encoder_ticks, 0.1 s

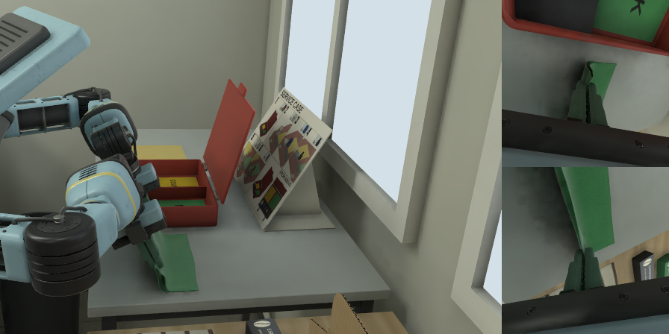R joints 129 35 -93 119 -110 86 -4, 516 -114 896, 42 0 -91, 91 -1 42, 2. L joints 124 29 -88 116 68 -90 -4, 517 84 897, 42 0 -91, 91 0 42, 2. Torso joints 328. Base. Camera 438 -1217 1533, 21 91 -36, 98 -20 7
3514,2444,991,3401,799,3021,1998,2,3464,2383,1048,3369,2823,1022,2001,2,328,0,0,2048

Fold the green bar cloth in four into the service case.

3507,2447,977,3444,753,3027,2039,0,3457,2389,1034,3415,2778,1016,2042,0,327,0,0,2048
